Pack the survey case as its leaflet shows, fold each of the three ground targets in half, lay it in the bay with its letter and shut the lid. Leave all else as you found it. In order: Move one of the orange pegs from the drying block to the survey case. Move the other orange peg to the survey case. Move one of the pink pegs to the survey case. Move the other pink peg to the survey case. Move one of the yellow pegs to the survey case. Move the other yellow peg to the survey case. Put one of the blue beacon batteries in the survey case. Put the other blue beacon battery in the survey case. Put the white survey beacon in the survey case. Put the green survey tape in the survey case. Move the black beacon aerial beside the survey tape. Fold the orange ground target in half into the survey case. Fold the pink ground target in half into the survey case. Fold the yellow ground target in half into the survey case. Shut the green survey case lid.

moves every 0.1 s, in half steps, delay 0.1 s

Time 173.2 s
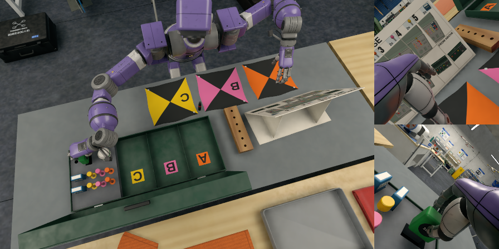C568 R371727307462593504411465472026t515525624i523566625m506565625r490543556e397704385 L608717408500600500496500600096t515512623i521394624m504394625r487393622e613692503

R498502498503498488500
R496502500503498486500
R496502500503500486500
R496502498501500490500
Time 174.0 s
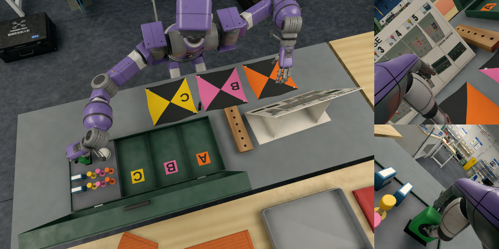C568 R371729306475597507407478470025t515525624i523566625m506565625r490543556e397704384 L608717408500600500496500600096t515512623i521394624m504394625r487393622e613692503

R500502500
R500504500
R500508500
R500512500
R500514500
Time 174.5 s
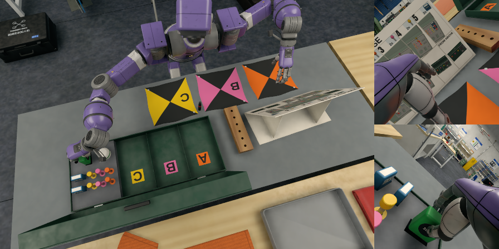C568 R371730306475597507407478470025t515525624i523566625m506565625r490543556e397704384 L608717408500600500496500600096t515512623i521394624m504394625r487393622e613692503

R500514500
R498510500
R500506500
hold
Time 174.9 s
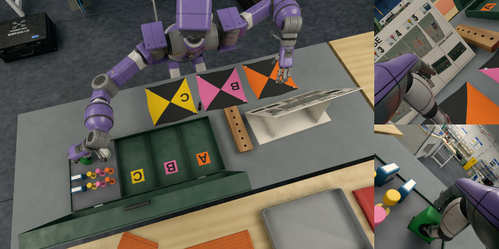C568 R371732306475597507407478470026t515525624i523566625m506565625r490543556e397705385 L608717408500600500496500600096t515512623i521394624m504394625r487393622e613692503

hold
hold
R500504500
R500508500
R500514500
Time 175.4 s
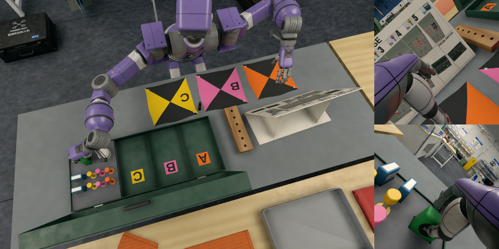C568 R371733306475597507407478470026t515525624i523566625m506565625r490543556e397705385 L608717408500600500496500600096t515512623i521394624m504394625r487393622e613692503

R498518500
R498520500
R498518500
R500514500
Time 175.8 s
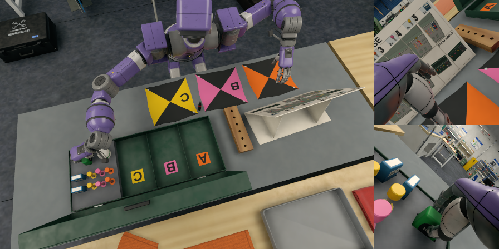C568 R371737306475597507407478470026t515525624i523566625m506565625r490543556e397707385 L608717408500600500496500600096t515512623i521394624m504394625r487393622e613692503

R500510498
hold
hold
hold
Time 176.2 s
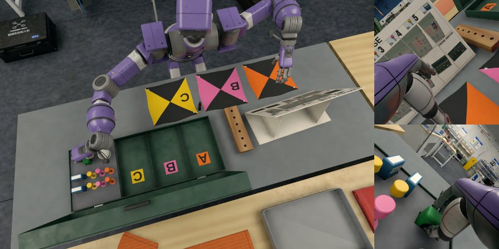C568 R371738306475597507407478470027t515524624i523566626m506566625r490543556e397707385 L608717409500600500496500600096t515512623i521394624m504394625r487393622e613692503

R498506500t501510498i500496499m500495498
Rt501500500i500500501m500499500
Rt500499500i500501500m500501500
Rt500499500i500502500m500502500
Rt500499500m500502500
Rt500498500i500503500m500503500
Rt500495500i500506500m500507500r500498504
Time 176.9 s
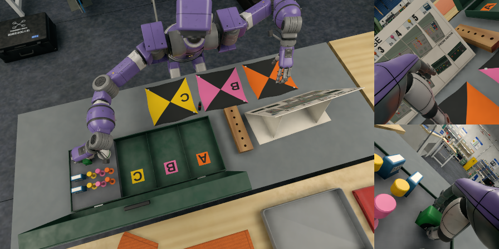C568 R371739306475597507407478470031t514522624i523568626m506568625r490543556e397707385 L608717408500600500496500600096t515512623i521394624m504394625r487393622e613692503

Rr500499505
Rt501498500r500499505
Rt501501500r500499505
Rr500499505
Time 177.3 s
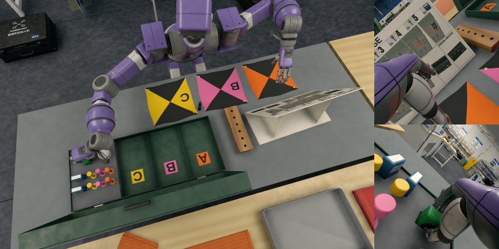C568 R371739306475597507407478470041t515518624i523574626m506574625r490541562e397707385 L608717408500600500496500600096t515512623i521394624m504394625r487393622e613692503

hold
hold
R502486500
R502470500e502484496
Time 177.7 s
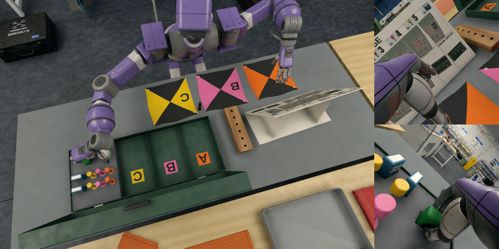C568 R371738306475597507407478470040t515519624i523574626m506574625r490541566e397707385 L608717408500600500496500600096t515512623i521394624m504394625r487393622e613692503

R500450498e504476494
R500438500
R512432505502492498500
R525438510502482496500i501500500
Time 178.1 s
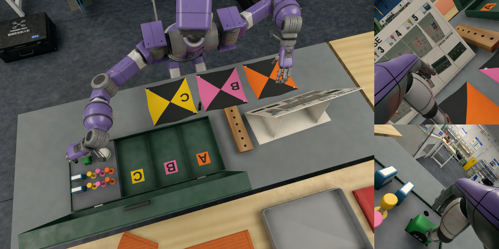C568 R372726306475597507408479468040t515519624i523574626m506574625r490541566e397702384 L608717408500600500496500600096t515512623i521394624m504394625r487393622e613692503

R537460516502472494500
R547482521501468492500
R552496523503466492500
R554496523503464492500
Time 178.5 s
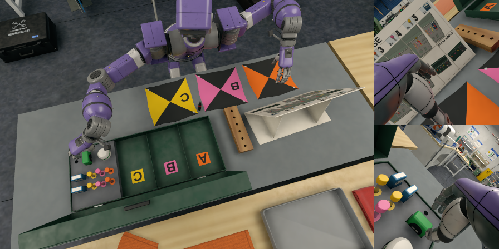C568 R381721310479598503416483449040t515519624i524574626m506574625r490541566e392701391 L608717408500600500496500600096t515512623i521394624m504394625r487393622e613692503

R556496522503464492500
R556498522503464492500
R556498522503464490500
R555496520503464490500
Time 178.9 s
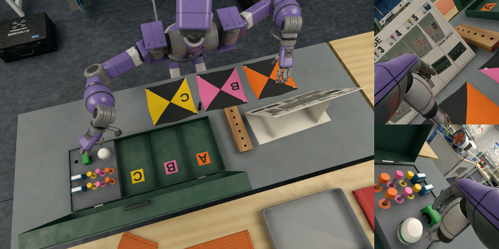C568 R393720315484599500432488428040t515519624i524574626m506574625r490541566e387700398 L608717408500600500496500600096t515512623i521394624m504394625r487393622e613692503

R555494520503464490500
R553494521503464490500
R553496521503464492500
R553496521503464492500
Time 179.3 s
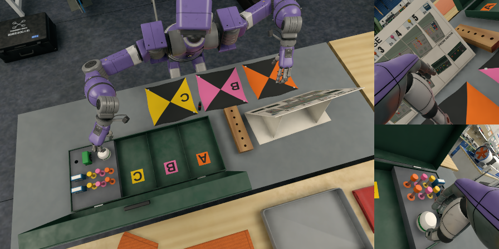C568 R403719319489599499449493414040t515519624i524574626m506574625r490541566e385699402 L608717408500600500496500600096t515512623i521394624m504394625r487393622e613692503

R555496520503464490500
R553494519503464490500
R551494519503466492500
R553496521503466492500
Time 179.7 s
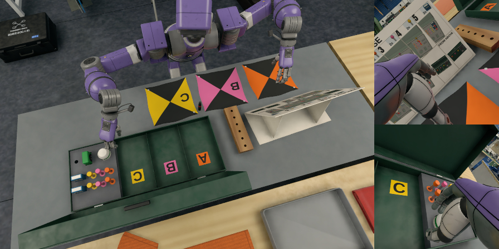C568 R416718323496600499476498403040t515519624i524574626m506574625r490541566e383698406 L608717408500600500496500600096t515512623i521394624m504394625r487393622e613692503

R558498524501464492500
R560498528502462494500
R562498530502464496500
R564498530502464498500
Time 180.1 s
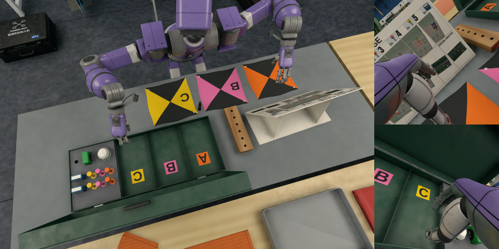C568 R428717329500600500502500400040t515519624i524574626m506574625r490541566e383697407 L608717408500600500496500600096t515512623i521394624m504394625r487393622e613692503

R564500532500462500500
R562500534500462500500
R562500532500464498500
R564500532502464498500
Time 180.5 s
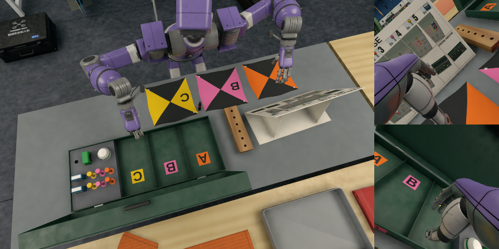C568 R442717336500600499529499404040t515519624i524574626m506574625r490541566e383698407 L608717408500600500496500600096t515512623i521394624m504394625r487393622e613692503

R566500532502464500500e507500484 Le498500500
R564500532500464500500
R564498530500464500500
R564500530502464498500
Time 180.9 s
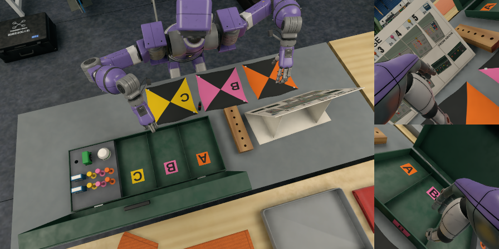C568 R455717343499600499553500415040t515519624i524574626m506574625r490541566e385698402 L608717408500600500496500600096t515512623i521394624m504394625r487393622e613692503

R564502530502462498500
R562502532500462500500
R564502532500464500500
R564500534500464500500
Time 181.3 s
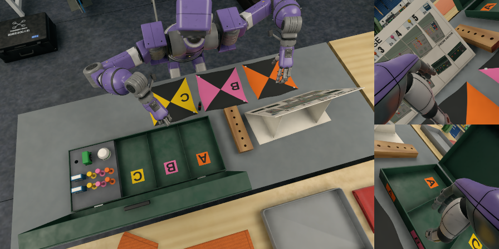C568 R469718350500600500573500432040t515519624i524574626m506574625r490541566e389699395 L608717408500600500496500600096t515512623i521394624m504394625r487393622e613692503

R564500532500464498500
R564498532500464498500
R569502538502464500500
R573506543502464500500e543504451
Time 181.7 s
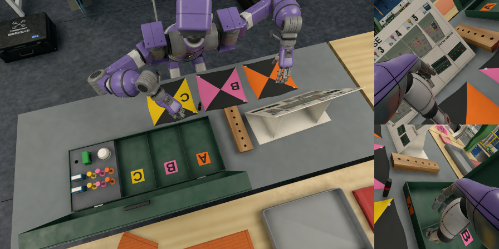C568 R481717356500600499587500451040t515519624i524574626m506574625r490541566e394701388 L608717408500600500496500600096t515512623i521394624m504394625r487393622e613692503

R581508551500464500500e551504447
R590510554500462500500e564506440
R590510556500464500500
R588512558500466498500
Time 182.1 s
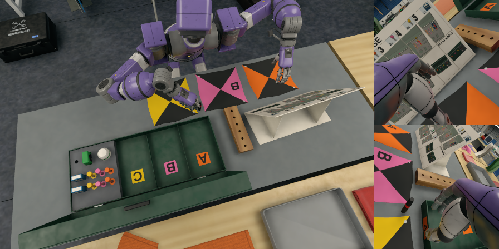C568 R501719368499600500598500479040t515519624i524574626m506574625r490541566e409702373 L608717408500600500496500600096t515512623i521394624m504394625r487393622e613692503

R569536550500472498500
R549562537500480498500
R523576519502490500500
R504572506
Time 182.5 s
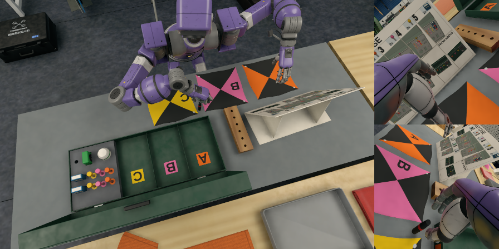C568 R511730376500600500600500494040t515519624i524574626m506574625r490541566e418709368 L608717408500600500496500600096t515512623i521394624m504394625r487393622e613692503

R498556500
R496538498
R498520500
hold
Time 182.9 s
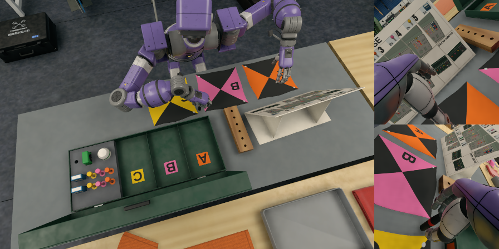C568 R511739376500600500600500494040t515519624i524574626m506574625r490541566e416714370 L608717408500600500496500600096t515512623i521394624m504394625r487393622e613692503

hold
R500500498
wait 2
R500502500t500503500i500497500m500497500
R500502498t500505500i500494500m500495500
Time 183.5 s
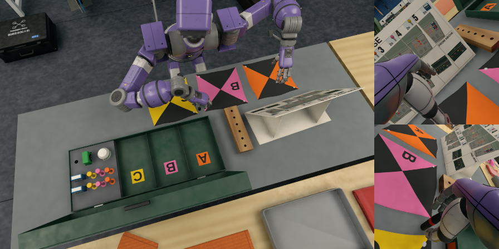C568 R511739376500600500600500494040t515519624i524574626m506574625r490541566e416714371 L608717408500600500496500600096t515512623i521394624m504394625r487393622e613692503

Rt500505500m500495500
Rt500504500i500494500m500495500
Rt500504500i500494500m500495500
Rt500504500i500494500m500495500
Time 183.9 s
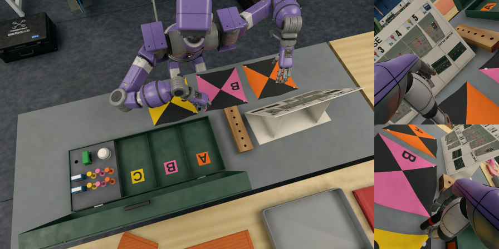C568 R511740376500600500600500494027t515525624i524567626m506568625r490541566e416714371 L608717408500600500496500600096t515512623i521394624m504394625r487393622e613692503

Rt500504500i500494500m500495500
Rt500504500i500494500m500495500
Rt500504500i500494500m500495500
Rt500505500i499494500m500495500
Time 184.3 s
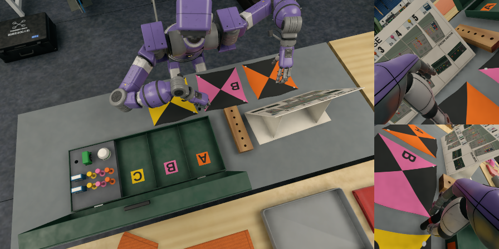C568 R511740376500600500600500494017t515529624i524560626m506562625r490541566e416714371 L608717408500600500496500600096t515512623i521394624m504394625r487393622e613692503

Rt499505500i499494500m500495500
Rt499500500i500498499m500495500
Ri500499499m500494500
Rt501506499i499495499m500499499
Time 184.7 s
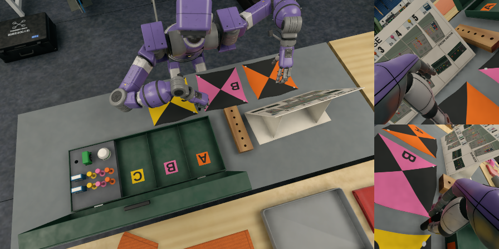C568 R511739376500600500600500494010t514530625i524555626m506556626r490541566e416714371 L608717408500600500496500600096t515512623i521394624m504394625r487393622e613692503

Rt502512497i499494499m500499498r500500499
Rt501513497i499493498m500498498r500500497
hold
Rr500500497
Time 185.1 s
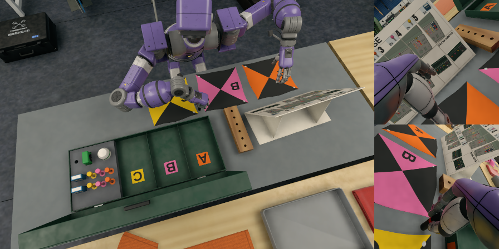C568 R511739376500600500600500494008t514532625i525554626m507556625r490541564e416714371 L608717408500600500496500600096t515512623i521394624m504394625r487393622e613692503

Rt502510497m499496498r500500497
R500488500
R498474498t503510497r500500497e500478496
R498452498
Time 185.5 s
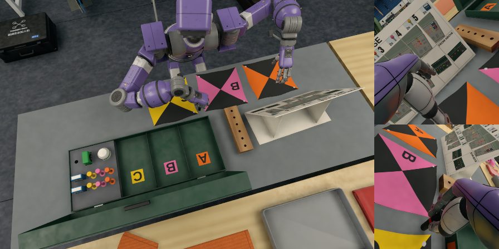C568 R511738376500600500600500494007t514533624i525554626m506556625r490541560e416712370 L608717408500600500496500600096t515512623i521394624m504394625r487393622e613692503

R492436497i497492498r500501497
R471432490500508500500
R446438477500518500500
R422458467500526500500i498491496m500497499r500501499
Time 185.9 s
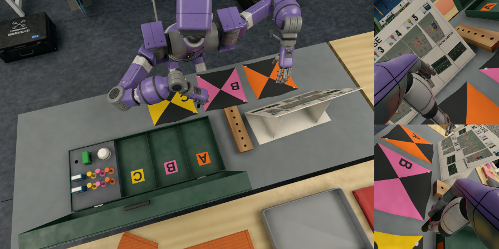C568 R507725374500600500600500490007t514533624i524555627m506556625r490542557e412705371 L608717408500600500496500600096t515512623i521394624m504394625r487393622e613691503

R409482460500532500500t503511497
R403492456500536500500t503512497i498491496
R405492458500536500500t503513496
R403490456500536502500i497490496m500496498
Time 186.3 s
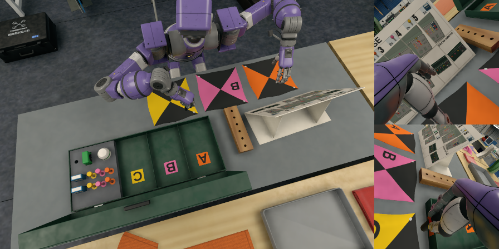C568 R488721366501600500594499467007t514533624i525554626m506556625r490543556e396702386 L608717408500600500496500600096t515512623i521394624m504394625r487393622e613691503

R405490456500536502500
R407490456500536500500
R409492458500536500500
R409494460500538502500
